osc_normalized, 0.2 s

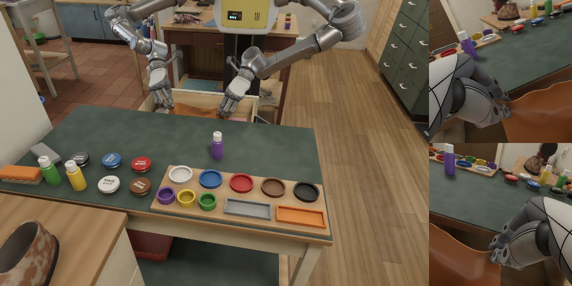R 600 -249 808, 19 38 -91, 98 -10 17, 0, tips 17 42 136, 25 54 136, 6 52 136, -11 52 131. L 619 -40 807, 15 -37 -91, -98 9 -20, 0, tips 18 -45 134, 25 -58 137, 6 -54 135, -11 -52 131. Base. Camera 1506 62 1376, -77 -11 -63, -15 99 0

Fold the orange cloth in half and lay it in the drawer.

[-0.005, 0.000, -0.008, 0.000, 0.000, 0.000, 1.00, 0.000, 0.000, 0.000, 0.000, 0.000, 0.000, 0.000, 0.000, 0.000, 0.000, 0.000, 0.000, 0.000, 0.002, -0.008, 0.000, -0.007, -0.001, 1.00, 0.000, 0.000, 0.000, 0.000, 0.000, 0.000, 0.000, 0.000, 0.000, 0.000, 0.000, 0.000, 0.000, 0.000, 0.000]
